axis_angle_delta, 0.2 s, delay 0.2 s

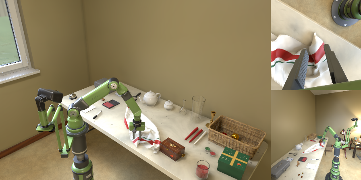R 426 27 68, 0 0 -100, -100 2 0, 36. Camera 363 -1301 1153, 3 89 -45, 100 -4 0

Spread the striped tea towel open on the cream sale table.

position: -0.3 -1.4 -5.6; rotation: -0.07 -0.16 0.98 0.7
